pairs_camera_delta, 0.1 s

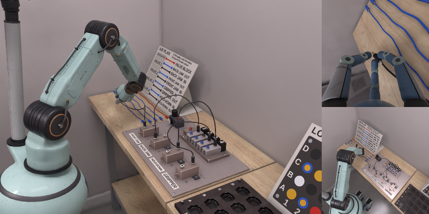R -225 -39 1701, -46 33 82, 43 90 -12, 14, tips 0 -19 147, 14 6 149, -10 3 146. Camera 755, -2 -90 -44

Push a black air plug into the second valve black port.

position x=+7 y=-18 z=-11 rotation rx=-0.2 ry=+5.8 rz=+1.1 grip=-14 thumb thumb_x=+0 thumb_y=+0 thumb_z=+0 index index_x=-5 index_y=-1 index_z=-2 middle middle_x=+5 middle_y=+0 middle_z=-2
